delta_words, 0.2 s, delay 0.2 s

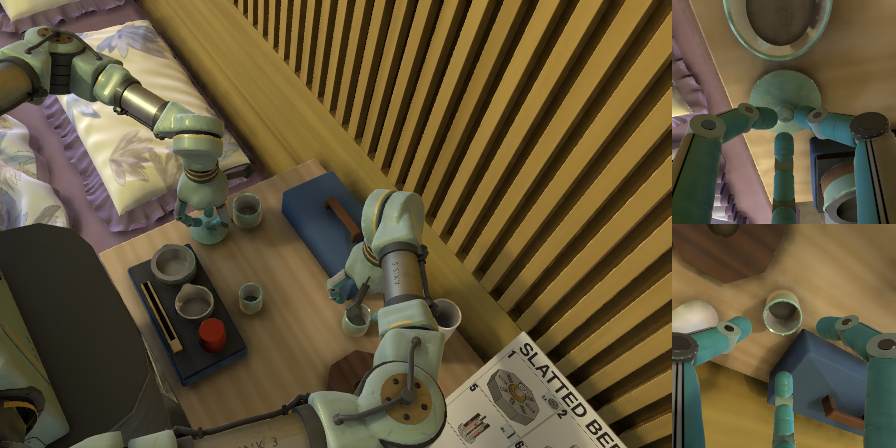R 160 861 446, -1 100 0, -57 0 82, 63, tips 0 -40 147, 34 20 146, -34 19 146. L -136 939 637, 0 100 0, 82 0 -57, 17, tips 0 19 143, 13 -7 142, -14 -8 142. Camera 1741, 11 82 57, 99 -13 0

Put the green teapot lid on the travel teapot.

R right 0 open 1t500500500i500500500m501500500 L right 1 down 13 tipaway 0 open 16t500506503i509495505m493495504
